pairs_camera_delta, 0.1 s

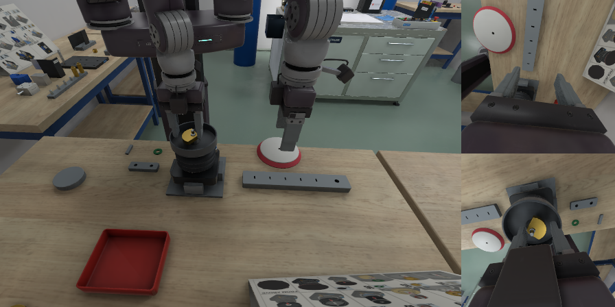R -108 -58 539, -1 73 68, -100 -4 3, 50. L 121 -44 471, -1 73 68, -5 68 -73, 70. Base. Camera 499, 2 -73 -68

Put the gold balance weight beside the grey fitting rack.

R: position x=+2 y=+6 z=+5 rotation rx=-0.1 ry=+0.0 rz=-0.1 | L: position x=+0 y=+0 z=+0 | base forward=+0 left=+0 turn_left=+0.0
